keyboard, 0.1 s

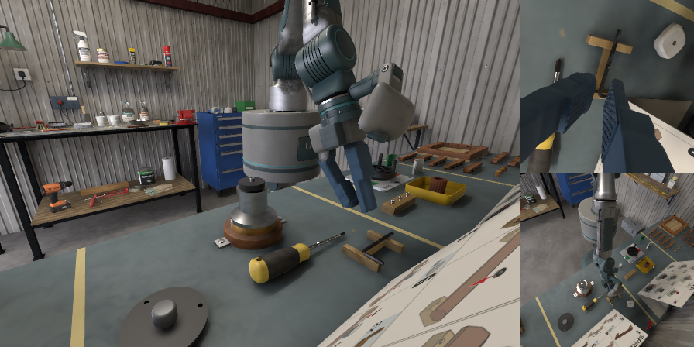R 168 163 346, 24 91 -33, 53 -40 -74, 13. Base. Camera 1103, 0 30 95, 100 1 0

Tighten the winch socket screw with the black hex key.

-
